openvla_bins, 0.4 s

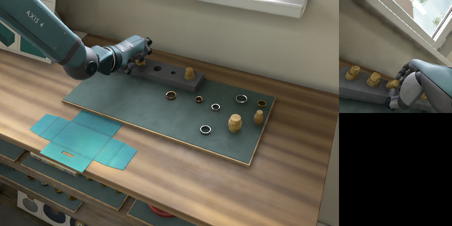R -82 -145 903, 22 28 94, 68 -74 6, 19, tips 17 23 106, 17 70 107, 6 43 74. Camera 584, -5 -70 -71

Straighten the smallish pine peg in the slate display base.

128 128 128 128 128 128 45 128 130 128 128 126 128 128 128 128
